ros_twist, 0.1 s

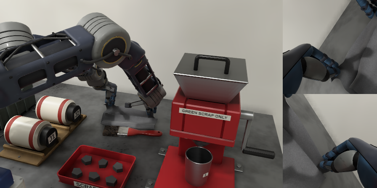R 852 -351 41, 25 5 -97, 93 26 25, 0, tips 13 32 105, 18 45 106, 3 44 106, -11 38 103. L 832 -196 65, 6 1 -100, -99 13 -6, 0, tips 13 -30 105, 18 -42 105, 3 -42 105, -11 -38 102. Camera -31 -596 580, 85 27 -45, 30 -95 1

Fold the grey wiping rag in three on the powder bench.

right_twist: {linear: {x: -0.005, y: 0.005, z: -0.008}, angular: {x: 0.01, y: 0.03, z: 0.01}}
right_gripper: {position: 0.000}
right_thumb: {thumb_x: 0.000, thumb_y: 0.000, thumb_z: 0.000}
right_index: {index_x: 0.000, index_y: 0.000, index_z: 0.000}
right_middle: {middle_x: 0.000, middle_y: 0.000, middle_z: 0.000}
right_ring: {ring_x: 0.000, ring_y: 0.000, ring_z: 0.000}
left_twist: {linear: {x: -0.014, y: -0.002, z: -0.024}, angular: {x: 0.00, y: 0.00, z: 0.00}}
left_gripper: {position: 0.000}
left_thumb: {thumb_x: 0.000, thumb_y: 0.000, thumb_z: 0.000}
left_index: {index_x: 0.000, index_y: 0.000, index_z: 0.000}
left_middle: {middle_x: 0.000, middle_y: 0.000, middle_z: 0.000}
left_ring: {ring_x: 0.000, ring_y: 0.000, ring_z: 0.000}
